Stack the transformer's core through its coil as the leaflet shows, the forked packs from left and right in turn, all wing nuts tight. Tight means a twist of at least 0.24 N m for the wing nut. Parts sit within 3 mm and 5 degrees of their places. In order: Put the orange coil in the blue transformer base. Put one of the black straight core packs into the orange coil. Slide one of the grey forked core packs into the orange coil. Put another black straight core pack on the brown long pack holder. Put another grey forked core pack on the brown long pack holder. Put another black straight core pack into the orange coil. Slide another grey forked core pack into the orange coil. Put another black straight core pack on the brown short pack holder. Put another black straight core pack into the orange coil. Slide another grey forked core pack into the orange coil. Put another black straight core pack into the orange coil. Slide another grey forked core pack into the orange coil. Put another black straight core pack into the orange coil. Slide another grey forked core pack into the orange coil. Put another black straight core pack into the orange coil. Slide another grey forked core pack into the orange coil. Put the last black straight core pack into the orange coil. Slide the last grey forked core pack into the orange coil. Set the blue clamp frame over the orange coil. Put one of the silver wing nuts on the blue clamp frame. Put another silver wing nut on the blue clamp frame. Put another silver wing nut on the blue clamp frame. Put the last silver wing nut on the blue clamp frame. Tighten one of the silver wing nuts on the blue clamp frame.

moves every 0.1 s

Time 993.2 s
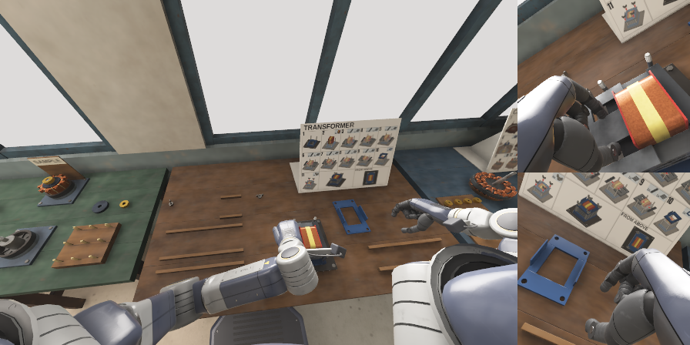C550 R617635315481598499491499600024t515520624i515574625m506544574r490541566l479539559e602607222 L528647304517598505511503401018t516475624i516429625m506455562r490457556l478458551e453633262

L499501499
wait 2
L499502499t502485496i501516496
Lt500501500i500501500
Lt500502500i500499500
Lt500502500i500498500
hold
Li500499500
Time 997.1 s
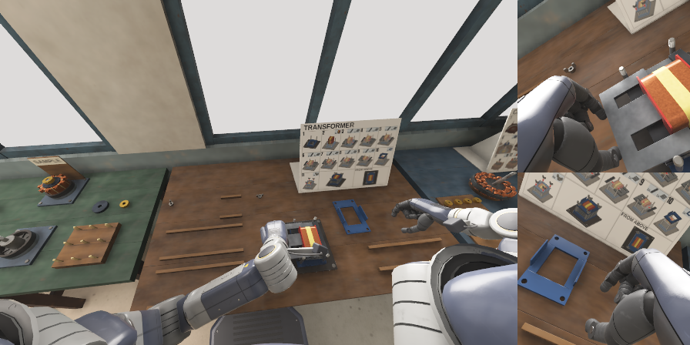C550 R617635315481598499491499600024t515520624i515574625m506544574r490541566l479539559e602607222 L519648304519598502509500400023t515480624i515426625m506457574r490460566l479461559e446635252

L505501500
L505501500
L505501500
L505501499t500500501
L505501499
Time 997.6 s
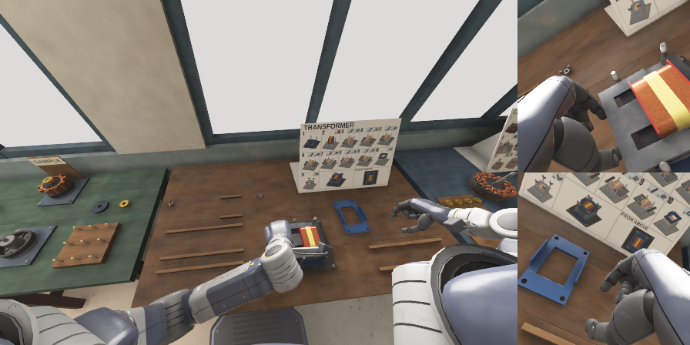C550 R617635315481598499491499600024t515520624i515574625m506544574r490541566l479539559e602607222 L522648304519598502509500400024t515480624i515426625m506457574r490460566l479461559e448635255

L505501500
L504501500
L504501499e502498509
L505500499
L505500500i500500501
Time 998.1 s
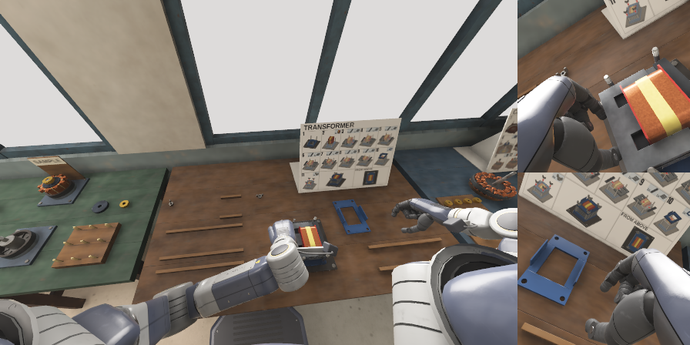C550 R617635315481598499491499600024t515520624i515574625m506544574r490541566l479539559e602607222 L525648304519598502509500400024t514480625i515426625m506457574r490460566l479461559e449634259

L505500500t501500499
L505500500
L504501500
L503501500i500501499
L503501499
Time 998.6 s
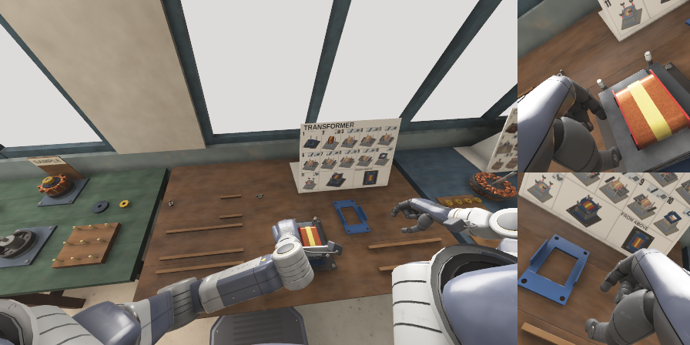C550 R617635315481598499491499600024t515520624i515574625m506544574r490541566l479539559e602607222 L528648305519598502509500400024t515480624i515427626m506457574r490460566l479461559e451633262

L502501499
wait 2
L500500499t501499501
hold
L501501499500499500500
hold
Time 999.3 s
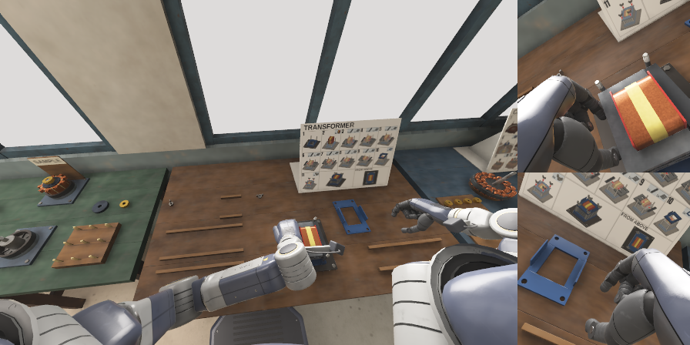C550 R617635315481598499491499600024t515520624i515574625m506544574r490541566l479539559e602607222 L529648305519598502510500400023t514480625i515427625m506457574r490460566l479461559e452633263

L500500499500499500500
hold
hold
L492500499
R498500499 L483499498t502500499
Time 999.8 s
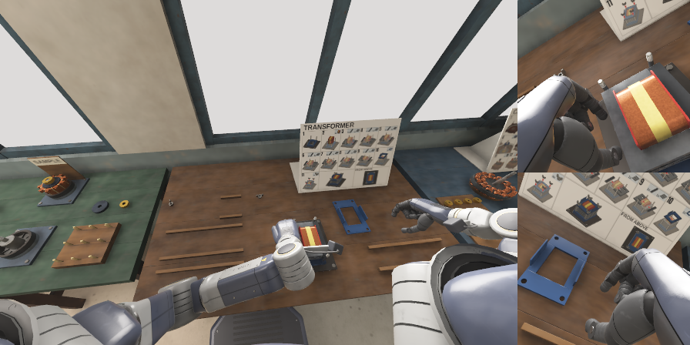C550 R617635315481598499491499600024t515520624i515574625m506544574r490541566l479539559e602607222 L527647305519598502510500401023t515480625i515427625m506457574r490460566l479461559e451633262

R492501498 L476498497t501500499
R485503496 L473497497t500501499
R479504496 L472495497t499501500
R476505496 L472494497
R474506496 L472494498
